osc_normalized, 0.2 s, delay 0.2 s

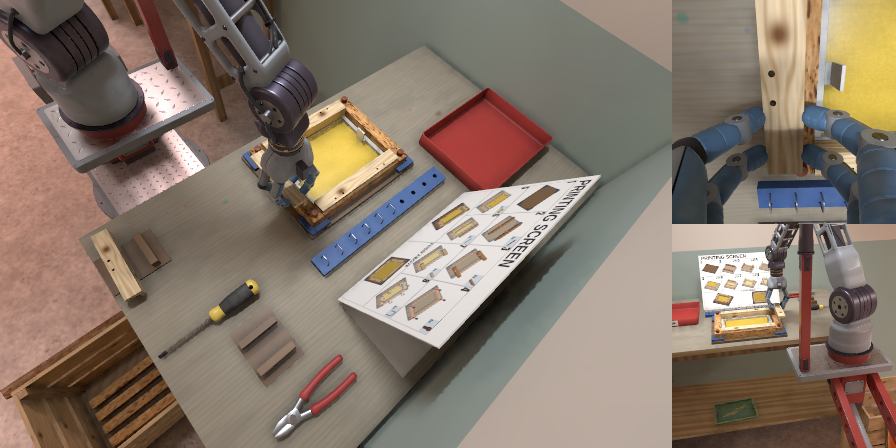R 736 191 904, 0 0 -100, 0 100 0, 27, tips 18 -21 147, 18 22 146, -18 22 146, -18 -22 146. Base. Camera 1036 -15 1505, -27 35 -90, 65 75 10

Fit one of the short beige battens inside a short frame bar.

[0.002, 0.055, -0.005, 0.000, 0.000, 0.000, 0.80, 0.000, 0.000, 0.000, 0.000, 0.006, 0.000, 0.000, 0.006, 0.000, 0.000, 0.000, 0.000, 0.000, 0.000, 0.000]
